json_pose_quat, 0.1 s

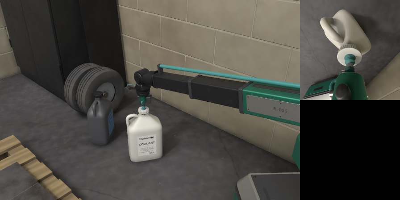R 665 -620 294, 1 -1 -100, -26 -97 0, 0. Camera 614 718 1155, 1 -86 -51, -100 0 -3
{"arm": {"position": [0.665, -0.620, 0.294], "rotation": [0.003, 0.992, -0.129, 0.005], "gripper": 0.000}}

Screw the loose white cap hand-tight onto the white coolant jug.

{"arm": {"position": [0.665, -0.620, 0.296], "rotation": [0.003, 0.992, -0.125, 0.005], "gripper": 0.040}}
